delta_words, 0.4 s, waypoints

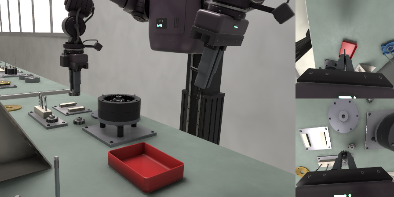R -246 175 894, 0 100 0, 64 0 -77, 17. L 107 71 483, -19 97 17, -66 0 -75, 5. Base. Camera 293, 1 22 98, 100 -4 0

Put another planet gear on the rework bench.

R left 16 down 63 away 15 tipaway 0 close 17 L near 1 close 5 B500500500
